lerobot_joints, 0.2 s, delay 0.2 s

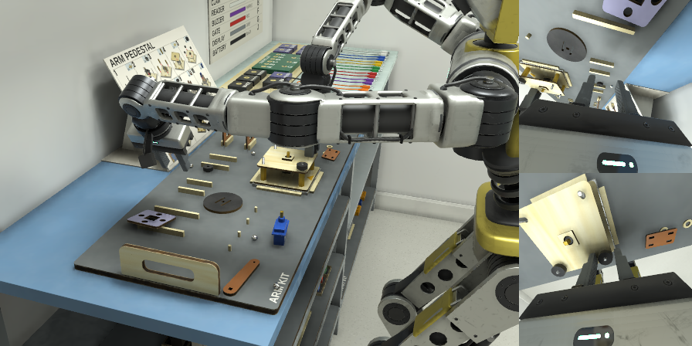R joints 118 13 -123 105 -67 60 81, 386 -30 77, 0 0 -100, -5 -100 0, 31. L joints 90 28 -94 37 -55 83 -82, 613 213 107, 2 -53 -85, 100 4 0, 37. Torso joints 361. Base. Camera 97 1110 588, 31 -84 -44, -94 -35 1
{"right_j1.pos": 117.7, "right_j2.pos": 13.4, "right_j3.pos": -122.8, "right_j4.pos": 105.2, "right_j5.pos": -67.2, "right_j6.pos": 60.4, "right_j7.pos": 80.8, "right_grip.pos": 29, "left_j1.pos": 90.0, "left_j2.pos": 28.3, "left_j3.pos": -93.6, "left_j4.pos": 36.9, "left_j5.pos": -55.4, "left_j6.pos": 82.6, "left_j7.pos": -82.2, "left_grip.pos": 34, "t1.pos": 361.3, "forward.pos": 0.0, "left.pos": 0.0, "turn_left.pos": 0.0}

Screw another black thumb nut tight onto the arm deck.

{"right_j1.pos": 112.9, "right_j2.pos": 16.1, "right_j3.pos": -117.2, "right_j4.pos": 105.2, "right_j5.pos": -72.2, "right_j6.pos": 65.8, "right_j7.pos": 27.8, "right_grip.pos": 29, "left_j1.pos": 90.0, "left_j2.pos": 28.3, "left_j3.pos": -93.6, "left_j4.pos": 36.8, "left_j5.pos": -55.4, "left_j6.pos": 82.7, "left_j7.pos": -82.1, "left_grip.pos": 34, "t1.pos": 360.5, "forward.pos": -0.1, "left.pos": 0.0, "turn_left.pos": 0.0}
